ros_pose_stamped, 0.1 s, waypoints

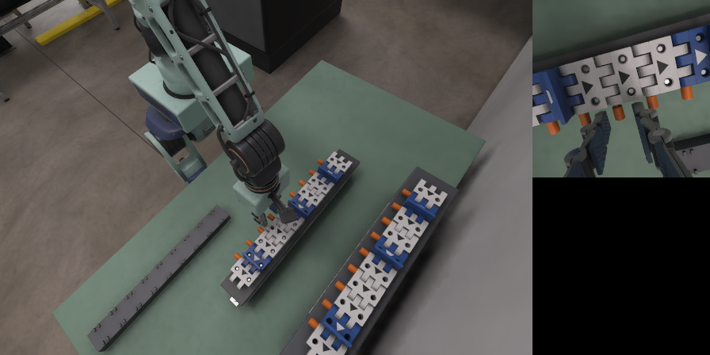R 411 -128 86, 0 0 -100, 1 -100 0, 30. Base. Camera 598 -273 708, -36 30 -88, 74 66 -8
pose: {position: {x: 0.4108, y: -0.1280, z: 0.0862}, orientation: {x: 1.000, y: 0.005, z: -0.002, w: 0.001}}
gripper: {position: 0.0304}
base: {forward: 0.0000, left: 0.0000, turn_left: 0.000}

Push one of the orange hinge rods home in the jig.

pose: {position: {x: 0.4107, y: -0.1283, z: 0.0834}, orientation: {x: 1.000, y: 0.008, z: 0.000, w: 0.001}}
gripper: {position: 0.0004}
base: {forward: -0.0004, left: -0.0007, turn_left: 0.000}
